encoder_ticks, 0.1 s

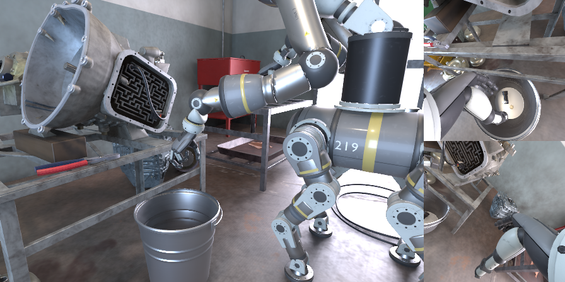R joints 12 3 -67 136 -64 -83 43, 361 53 620, 0 0 -100, 100 0 0, 81, tips 13 -10 103, 18 89 104, 3 90 105, -11 90 102, -24 88 86. L joints 19 16 19 106 23 -56 37, 475 359 413, -7 -38 -92, -69 -65 32, 46, tips 13 -10 105, 20 -69 105, 5 -68 105, -9 -34 55, -18 -33 50. Torso joints 10. Camera -34 955 675, 56 -79 -24, -82 -58 0
2183,2085,1287,3595,1317,1102,2538,81,13,-10,103,18,89,104,3,90,105,-11,90,102,-24,88,86,2261,2225,2262,3260,2315,1406,2464,46,13,-10,105,20,-69,105,5,-68,105,-9,-34,55,-18,-33,50,10

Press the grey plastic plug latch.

2183,2085,1287,3595,1317,1102,2538,81,13,-10,103,18,89,104,3,90,105,-11,90,102,-24,88,86,2248,2218,2303,3340,2356,1330,2517,46,13,-10,105,20,-69,105,5,-68,105,-9,-34,55,-18,-33,50,10
